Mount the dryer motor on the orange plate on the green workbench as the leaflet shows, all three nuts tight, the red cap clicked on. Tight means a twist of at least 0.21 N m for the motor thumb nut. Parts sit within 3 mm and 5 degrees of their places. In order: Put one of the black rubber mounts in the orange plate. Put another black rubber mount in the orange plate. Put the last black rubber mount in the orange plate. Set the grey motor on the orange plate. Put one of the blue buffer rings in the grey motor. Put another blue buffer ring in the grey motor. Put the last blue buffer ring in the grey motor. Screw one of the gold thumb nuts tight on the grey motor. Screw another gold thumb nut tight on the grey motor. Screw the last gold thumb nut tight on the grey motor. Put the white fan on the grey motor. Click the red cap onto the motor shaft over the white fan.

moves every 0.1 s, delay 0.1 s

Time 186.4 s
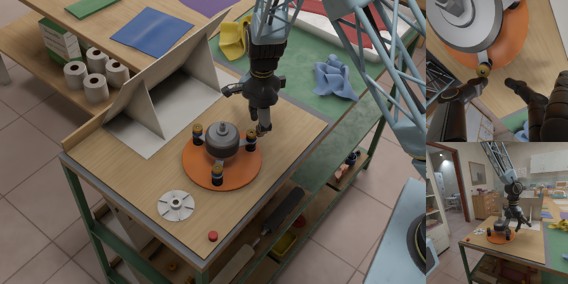C550 R528752481501600499478501598034t500470676i530624658m500527678r470625657e539586419

R481501484m500501500e489500486
R476501494e485504488
R476500502t500504499e487506493
R480499512t500506499e490507500
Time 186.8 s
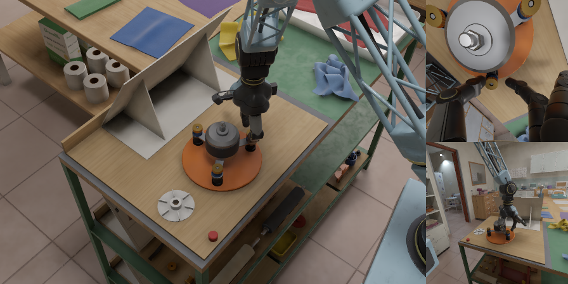C550 R521752475500600500478500598040t500465677i530624658m500528678r470625657e535586414

R486500514t500507498
R497501496t500507498
R507501473t500505499
R510500459t500500501
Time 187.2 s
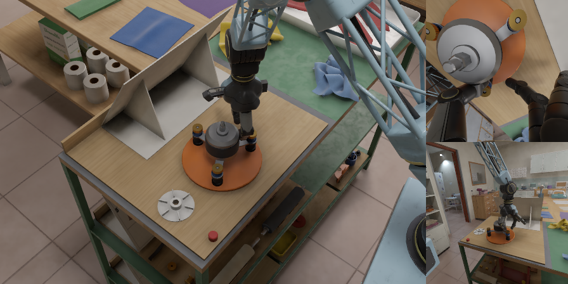C550 R517752477500600499478501598033t500472675i530624658m500528678r470625657e532588414

R508500462t500498501
R506500486
R506501509t500499500
R509500517t500499500
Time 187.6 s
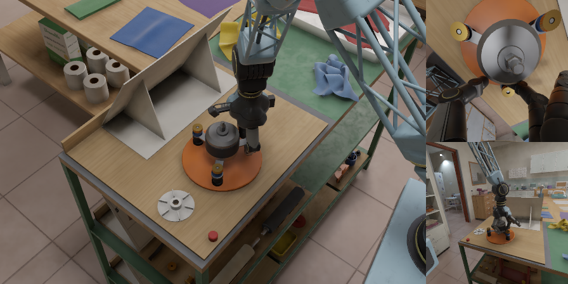C550 R520752466500600500478500598034t500470676i530623658m500528678r470625657e535583409

R515500514
R519499506
R520499499
R518500490
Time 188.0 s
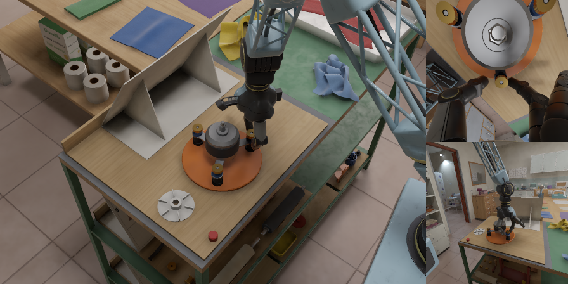C550 R526752470500600500478500598039t500470676i530623658m500532679r470625657e537584413

R514500487m500494499
R505500504m500493499
R497501526m500491499
R493501540m500494499
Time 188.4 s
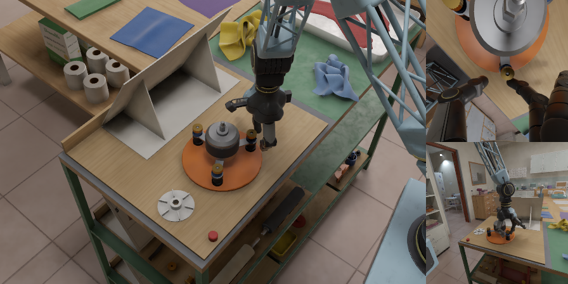C550 R530752471500600500478500598036t500470676i530623658m500529678r470625657e541582414

R493500538m500499500
R496499513m500502500
R495498490
R489499481
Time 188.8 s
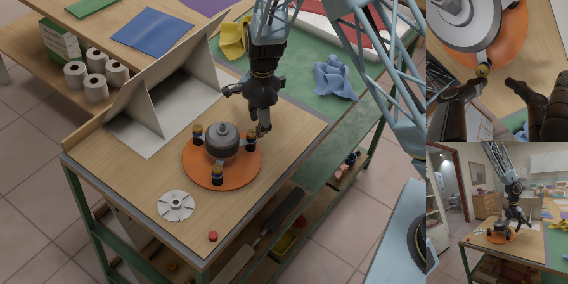C550 R528752481501600499478501598035t500469676i530623658m500527678r470625657e539587419

R481499483
R476499492t500502499e486503487
R477499502t500505499
R480499512
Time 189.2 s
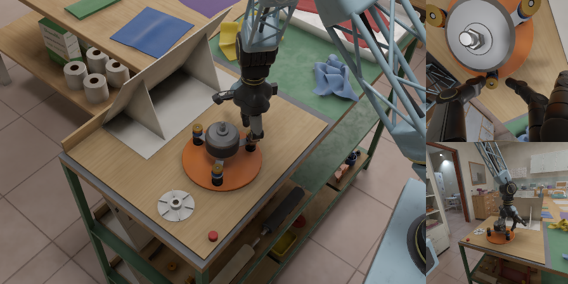C550 R521752475500600500478500598040t500465677i530623658m500528678r470625657e536586414

R485500516t500507498
R496500497t500508498
R505499474t500508498
R506498474t500501500
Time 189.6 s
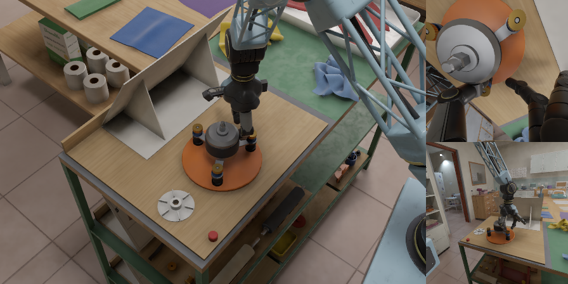C550 R517752477500600499478501598033t500471675i530623658m500528678r470625657e532588414

R502499488t500498501
Rt500497501
hold
hold
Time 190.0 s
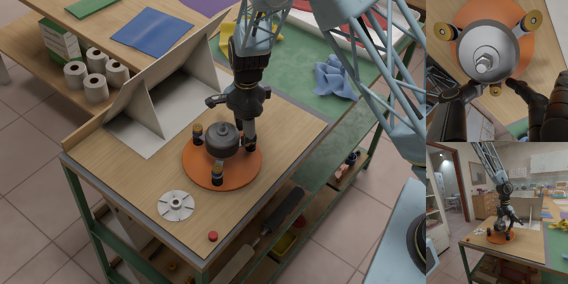C550 R518752472500600500478500598034t500471676i530623658m500528678r470625657e534585411

hold
hold
hold
R504501483
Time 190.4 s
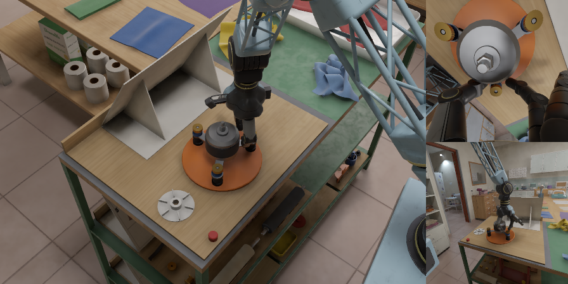C550 R518752472500600500478500598035t500470676i530623658m500528678r470625657e533585411

R507503471
R508501485
R507500508
R510500518
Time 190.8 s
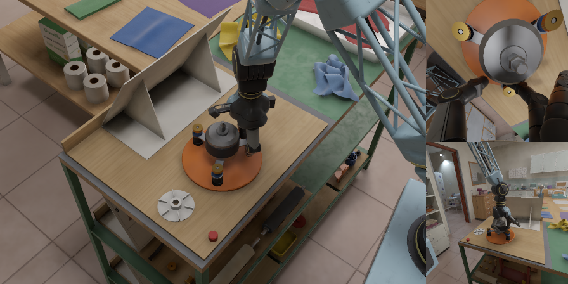C550 R520752465500600500478500598034t500470676i530623658m500528678r470625657e535583409

R516500514
R522500506
R522500499
R518500491m500493499
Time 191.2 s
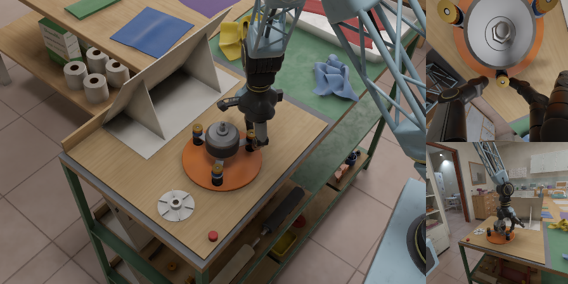C550 R526753470500600500478500598041t500470676i530623658m500534679r470625657e538583413

R513499487
R505500505m500492498
R498501528m500491498
R493501542
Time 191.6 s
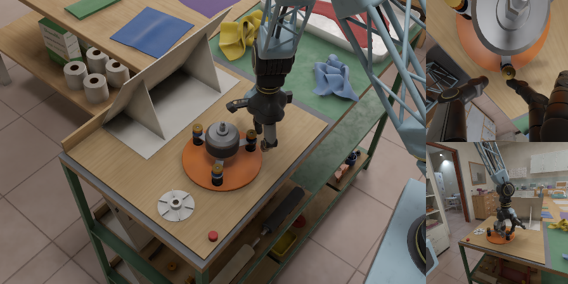C550 R531752470500600500478500598035t500470676i530623658m500528678r470625657e541582414

R492500538m500501500
R494499514
R494500490
R489501481
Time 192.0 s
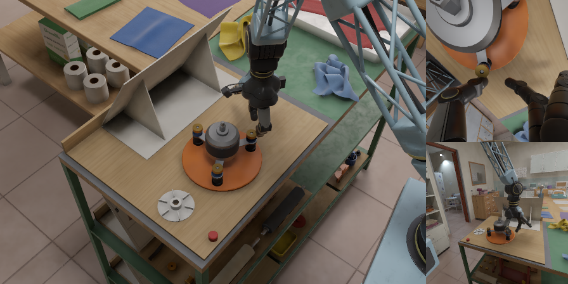C550 R528753481501600499478501598034t500470676i530623658m500527678r470625657e539587419

R481501482
R474500493e486503488
R475500503e485507492
R480500513t500506499
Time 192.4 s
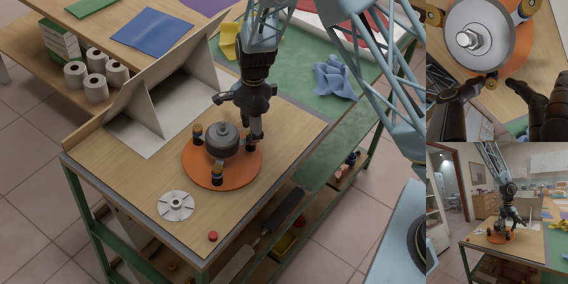C550 R521753476500600500478500597040t500464677i530623658m500528678r470625657e536586415

R487500515t500507498
R497501496t500508498
R506501472t500507498
R510500458t500501500
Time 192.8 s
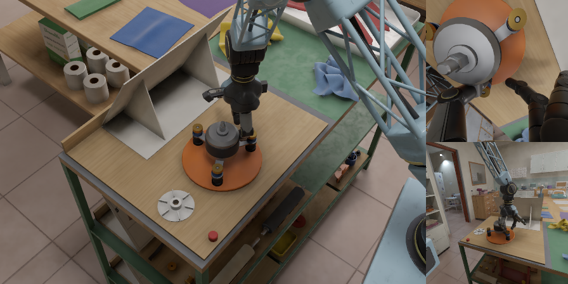C550 R517753477500600499478501598034t500471675i530623658m500528678r470625657e532589414

R509499462t500498501
R507499485
R506499508
R510499516
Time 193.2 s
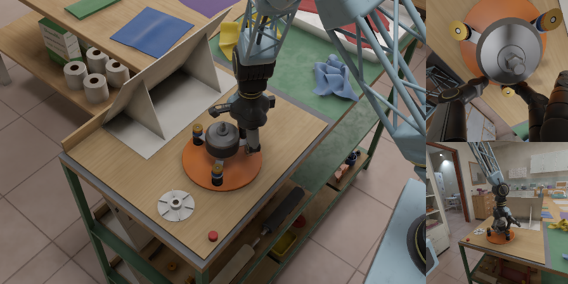C550 R520753466500600500478500598034t500470676i530623658m500528678r470625657e535583409

R516500514m500501501
R521500506
R521501499
R517501490m500495499
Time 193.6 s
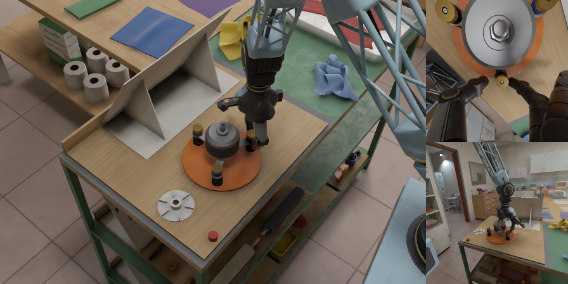C550 R526753470500600500478500598040t500470676i530623658m500533679r470625657e538584413

R512500487m500494499
R503499504m500492498
R496499523m500491498
R495500523m500493498
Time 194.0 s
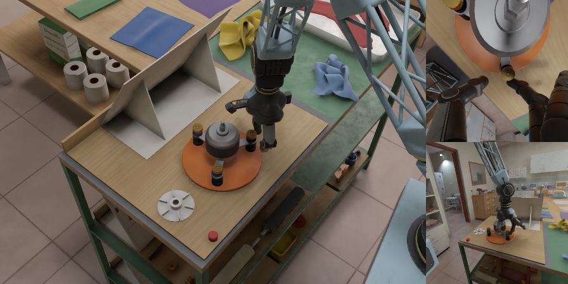C550 R530753470500600500478500598036t500470676i530623658m500529678r470625657e541582414

Rm500499500
Rm500502501
Rm500503501
hold
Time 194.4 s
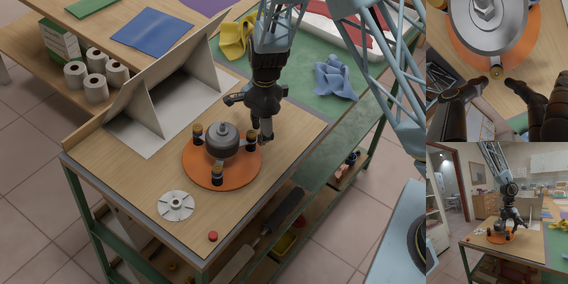C550 R529753474500600500478500598033t500470676i530623658m500527678r470625657e540584416

hold
hold
R498500518
R496500532
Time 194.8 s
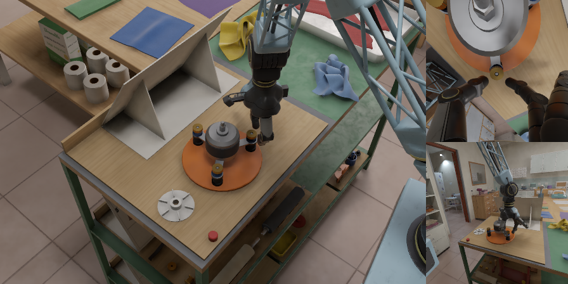C550 R529753475500600500478500598035t500470676i530623658m500528678r470625657e540584416

R496500516
R494499491e496498492
R489498480e493496486
R482499483e490498487
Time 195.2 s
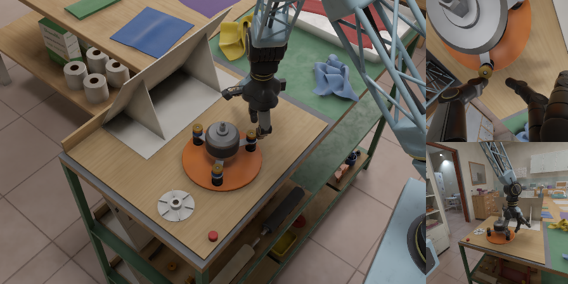C550 R528753479500600500478500598036t500469676i530623658m500528678r470625657e538586418

R477499494t500502499
R477500501
R482500508t500505499
R488501509
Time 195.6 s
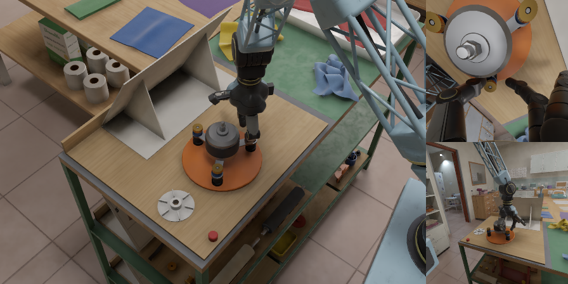C550 R519752476500600500478500598039t500466676i530623658m500528678r470625657e534587414

R497502495t500503500
R504500479500498500500
R507491482500489501500
R505483496501479501500
